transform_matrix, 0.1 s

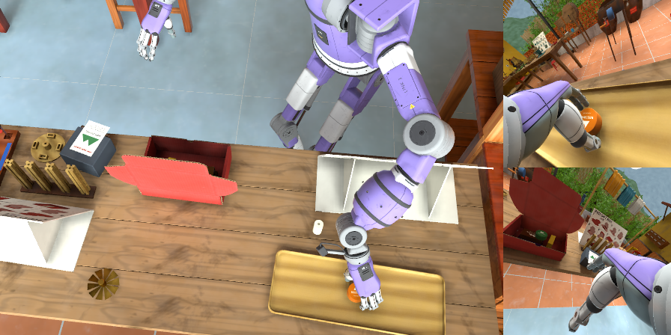R 431 -294 1006, 9 3 -100, 94 33 9, 96, tips 15 -12 123, 21 104 125, 4 106 125, -12 106 121. L 432 602 807, 0 0 -100, -20 -98 0, 66, tips 15 -7 124, 21 -88 125, 4 -89 125, -13 -88 122. Base. Camera 855 716 2142, -29 -39 -88, -78 62 -2
right matrix: -0.329 0.940 0.087 0.431 0.944 0.328 0.029 -0.294 -0.001 0.092 -0.996 1.006; gripper: 0.096; thumb: 0.015 -0.012 0.123; index: 0.021 0.104 0.125; middle: 0.004 0.106 0.125; ring: -0.012 0.106 0.121
left matrix: 0.980 -0.198 -0.004 0.432 -0.198 -0.980 0.002 0.602 -0.004 -0.001 -1.000 0.807; gripper: 0.066; thumb: 0.015 -0.007 0.124; index: 0.021 -0.088 0.125; middle: 0.004 -0.089 0.125; ring: -0.013 -0.088 0.122
base: 0.000 0.000 0.000

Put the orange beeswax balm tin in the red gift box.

right matrix: -0.329 0.940 0.089 0.430 0.944 0.328 0.029 -0.294 -0.002 0.093 -0.996 1.007; index: 0.021 0.106 0.125; middle: 0.004 0.107 0.125; ring: -0.012 0.107 0.121
left matrix: 0.980 -0.198 0.000 0.432 -0.198 -0.980 0.004 0.602 0.000 -0.004 -1.000 0.802; thumb: 0.015 -0.006 0.124; index: 0.021 -0.087 0.125; middle: 0.004 -0.087 0.125
